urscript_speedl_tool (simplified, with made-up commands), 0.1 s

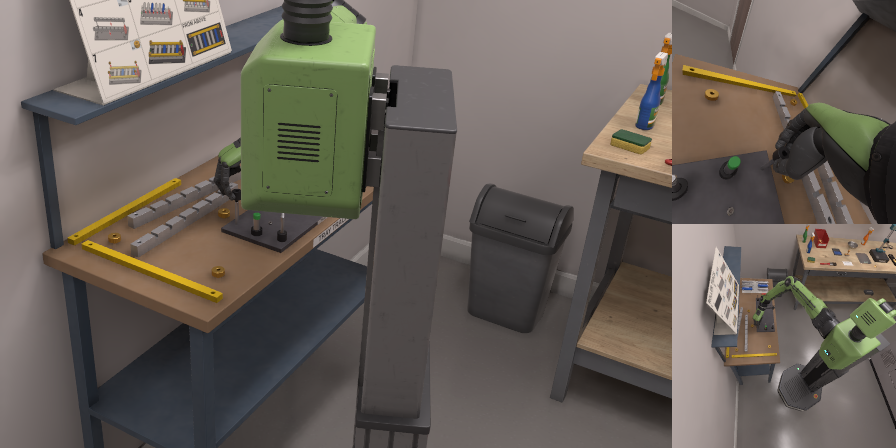R -178 875 1687, -2 100 -1, -94 -2 -34, 14, tips 15 32 124, 24 60 125, 6 61 125, -10 44 55. Base. Camera 964, 2 49 87, 100 -5 0

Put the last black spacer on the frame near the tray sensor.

speedl(in_tool([0.010, -0.002, 0.095, 0.00, 0.00, 0.00]), a=5)
rq_move(254)
set_thumb([0.000, 0.000, 0.000])
set_index([0.000, 0.000, 0.000])
set_middle([0.000, 0.000, 0.000])
set_ring([0.000, 0.000, 0.000])
set_base([0.000, 0.000, 0.00])
